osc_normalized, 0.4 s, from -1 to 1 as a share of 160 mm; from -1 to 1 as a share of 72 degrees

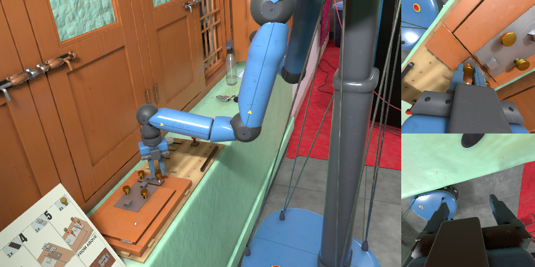R 379 -481 133, 0 0 -100, 0 -100 0, 94. L 462 323 82, 0 0 -100, 73 68 0, 24. Base. Camera -230 1166 791, 45 -76 -47, -88 -47 -9

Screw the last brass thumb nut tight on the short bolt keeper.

[0.000, 0.000, 0.000, 0.000, 0.000, 0.000, -1.00, 0.001, -0.004, -0.049, -0.004, -0.004, -0.097, 0.99, 0.000, 0.000, 0.000]
